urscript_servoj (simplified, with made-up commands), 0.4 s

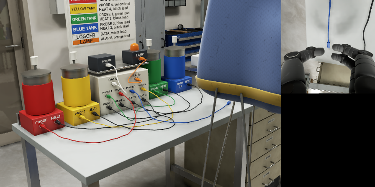R joints 96 87 -126 114 -68 -20 116, 447 -673 77, -3 -16 -99, 100 -1 -3, 19, tips 0 -22 159, 15 20 160, -15 20 160. Torso joints 849. Base. Camera -270 896 575, 62 -73 -28, -77 -64 -3
servoj([1.6672, 1.5214, -2.1987, 1.9953, -1.1782, -0.3501, 2.0302])
rq_move(223)
set_thumb([0.000, -0.022, 0.159])
set_index([0.015, 0.020, 0.160])
set_middle([-0.015, 0.020, 0.160])
set_torso([0.849])
set_base([0.000, 0.000, 0.0000])

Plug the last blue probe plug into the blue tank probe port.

servoj([1.6180, 1.5139, -2.2146, 1.9469, -1.1008, -0.3592, 1.9931])
set_base([0.000, 0.000, -0.0001])
